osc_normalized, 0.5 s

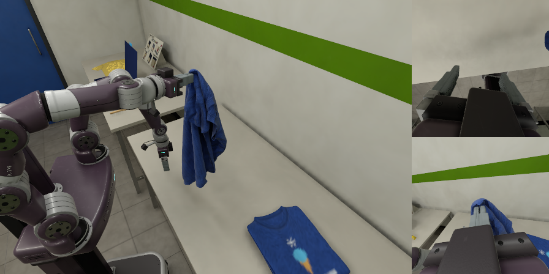R 494 71 699, 75 63 -18, 64 -76 0, 2. L 348 276 157, 0 0 -100, 0 -100 0, 94. Base. Camera 444 -654 1034, 10 77 -63, 98 -17 -5

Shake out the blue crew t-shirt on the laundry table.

[0.000, 0.000, 0.000, 0.000, 0.000, 0.000, 0.97, -0.002, -0.001, 0.001, 0.000, 0.000, 0.000, -1.00, 0.000, 0.000, 0.000]
